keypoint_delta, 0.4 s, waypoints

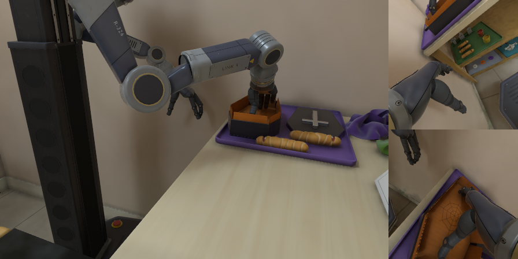R 183 273 775, -2 100 -2, 32 2 95, 96, tips 16 -37 106, 21 130 107, 4 130 109, -13 131 105, -31 125 83. L -35 340 988, 0 100 0, -96 0 27, 96, tips 15 12 123, 21 -106 124, 4 -106 125, -13 -107 122, -28 -104 102. Base. Camera 1102, 1 38 93, 100 -2 0

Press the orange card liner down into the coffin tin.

R501508499499501503499498503t499500500i500499500m500499501r500500500l500500500 L500500500 B500500500
